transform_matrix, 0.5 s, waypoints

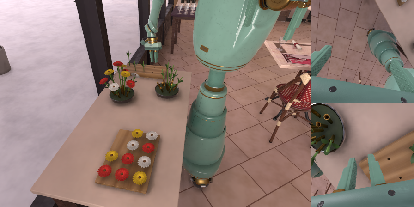R 245 -355 964, 5 25 -97, 47 -86 -20, 22. L 312 386 1394, 0 0 -100, 0 -100 0, 110. Base. Camera 817 686 1551, -38 -68 -63, -87 49 0
right matrix: 0.882 0.470 0.047 0.245 0.445 -0.860 0.249 -0.355 0.158 -0.198 -0.967 0.964; gripper: 0.022
left matrix: 1.000 0.001 -0.003 0.312 0.001 -1.000 0.001 0.386 -0.003 -0.001 -1.000 1.394; gripper: 0.110
base: 0.000 0.000 0.000

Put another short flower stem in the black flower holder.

right matrix: 0.886 0.464 -0.001 0.277 0.464 -0.886 0.005 -0.456 0.001 -0.005 -1.000 0.942
